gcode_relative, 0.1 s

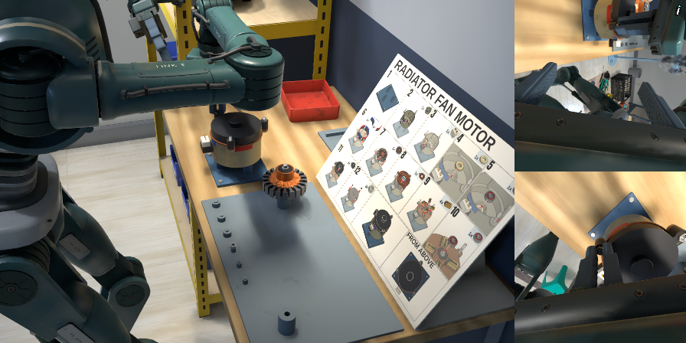R 369 86 123, 0 0 -100, 86 -50 0, 9. L 289 247 178, 19 -79 -59, -24 -62 75, 110. Base. Camera 139 -965 711, 24 78 -57, 96 -29 1

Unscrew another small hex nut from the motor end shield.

T1 G91 G1 X0.0 Y0.0 Z0.0 A0.0 B0.0 C0.0 S24.2
